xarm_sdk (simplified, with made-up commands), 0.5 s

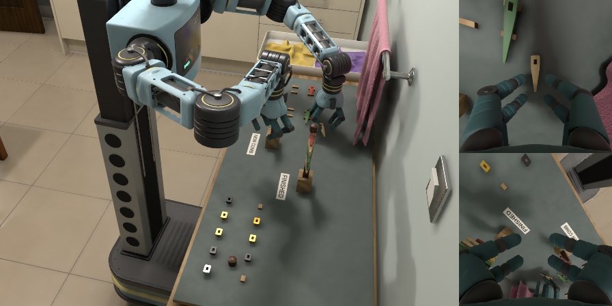R 370 -74 173, 1 0 -100, -80 60 -1, 35, tips 19 -26 110, 19 25 110, -19 25 110, -19 -26 110. L 514 184 54, 0 0 -100, 95 31 0, 27, tips 19 22 131, 19 -21 131, -19 -21 131, -19 21 131. Base. Camera 527 -1064 976, -20 73 -66, 96 27 2
right.set_servo_cartesian([370.0, -73.5, 172.8, -179.6, 0.3, -126.9])
right.set_gripper_position(265)
right.move_thumb(18.6, -25.6, 109.9)
right.move_index(18.6, 25.4, 109.8)
right.move_middle(-18.6, 25.4, 109.9)
right.move_ring(-18.6, -25.5, 109.9)
left.set_servo_cartesian([514.3, 183.8, 54.1, 180.0, -0.1, 108.2])
left.set_gripper_position(204)
left.move_thumb(18.6, 21.7, 130.9)
left.move_index(18.6, -21.3, 130.9)
left.move_middle(-18.6, -21.4, 131.1)
left.move_ring(-18.6, 21.2, 130.9)
base.move(0.0, 0.0, 0.0)

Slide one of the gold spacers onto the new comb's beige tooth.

right.set_servo_cartesian([372.9, -117.6, 170.5, -179.8, 0.4, -150.8])
right.set_gripper_position(285)
right.move_thumb(18.6, -27.0, 111.4)
right.move_index(18.6, 26.8, 111.3)
right.move_middle(-18.6, 27.5, 111.4)
right.move_ring(-18.6, -27.5, 111.5)
left.set_servo_cartesian([514.2, 183.7, 53.9, 180.0, -0.1, 108.2])
left.set_gripper_position(202)
left.move_thumb(18.6, 21.5, 131.1)
left.move_index(18.6, -21.0, 130.6)
left.move_middle(-18.6, -21.7, 131.2)
left.move_ring(-18.6, 20.9, 130.9)
base.move(-0.2, -0.1, 0.0)
